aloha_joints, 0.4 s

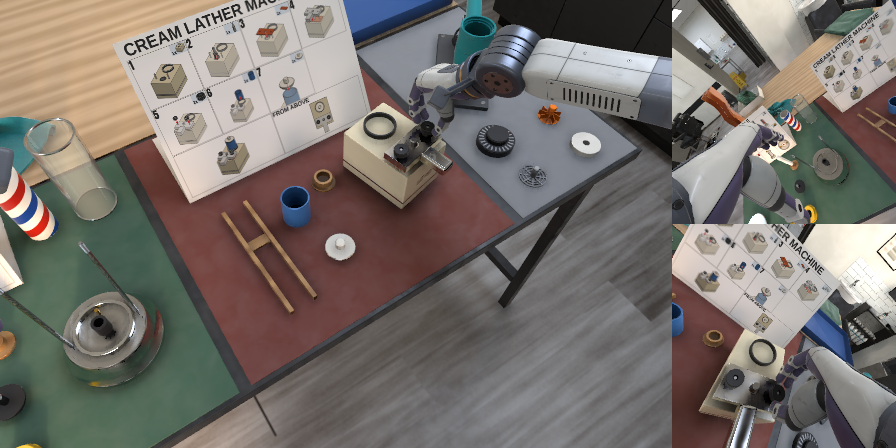R joints 103 57 -116 81 81 -42 30, 668 -394 144, 0 0 -100, 100 1 0, 26, tips 15 26 124, 24 67 125, 6 67 125, -10 40 66, -21 39 60. L joints 96 47 -57 101 71 -102 46, 564 233 408, 0 0 -100, -100 0 0, 96, tips 15 12 123, 21 -106 124, 4 -106 125, -13 -107 122, -28 -104 102. Torso joints 682. Camera 227 82 794, 45 -29 -84, -54 -84 0
[1.675, 0.820, -1.002, 1.767, 1.241, -1.783, 0.808, 1.00, 0.015, 0.012, 0.123, 0.021, -0.106, 0.124, 0.004, -0.106, 0.125, -0.013, -0.107, 0.122, -0.028, -0.104, 0.102, 1.794, 1.000, -2.033, 1.412, 1.421, -0.734, 0.519, 0.27, 0.015, 0.026, 0.124, 0.024, 0.067, 0.125, 0.006, 0.067, 0.125, -0.010, 0.040, 0.066, -0.021, 0.039, 0.060, 0.682]

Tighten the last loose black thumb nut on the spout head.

[1.676, 0.820, -1.002, 1.766, 1.241, -1.783, 0.808, 1.00, 0.015, 0.012, 0.123, 0.021, -0.106, 0.124, 0.004, -0.106, 0.125, -0.013, -0.107, 0.122, -0.028, -0.104, 0.102, 1.705, 1.014, -1.912, 1.303, 1.747, -0.729, -0.082, 0.27, 0.014, 0.027, 0.124, 0.024, 0.067, 0.125, 0.006, 0.067, 0.125, -0.010, 0.040, 0.066, -0.021, 0.039, 0.060, 0.682]
